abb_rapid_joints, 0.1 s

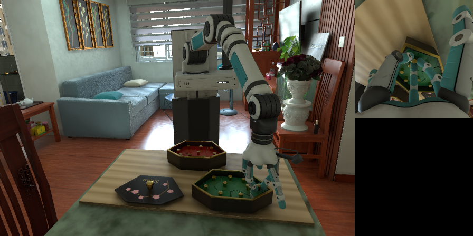R joints -14 67 62 0 51 104, 722 162 79, 0 0 -100, -1 -100 0, 11, tips 0 -12 147, 102 -33 138, 8 12 147, -8 11 147, -101 -33 138. Torso joints 719. Base. Camera 1360 -49 514, -95 -5 -31, -3 100 -5
MoveAbsJ [-13.7,67.2,61.8,-0.1,51.1,104.1], vmax, fine, tool0;
g_MoveTo 10.8;
Set_thumb [0.0,-12.4,146.6];
Set_index [101.8,-32.8,137.6];
Set_middle [8.4,11.5,146.8];
Set_ring [-8.1,10.9,147.4];
Set_little [-101.4,-33.0,137.8];
Set_torso [718.6];
Set_base [0.0,0.0,0.0];

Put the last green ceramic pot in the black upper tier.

MoveAbsJ [-13.8,68.9,60.8,-0.1,50.2,104.2], vmax, fine, tool0;
g_MoveTo 0.0;
Set_thumb [0.0,-9.1,145.0];
Set_index [101.8,-32.7,137.7];
Set_middle [5.8,8.6,144.9];
Set_ring [-6.0,8.6,146.0];
Set_little [-102.3,-33.0,137.9];
Set_base [-0.1,-0.1,0.0];
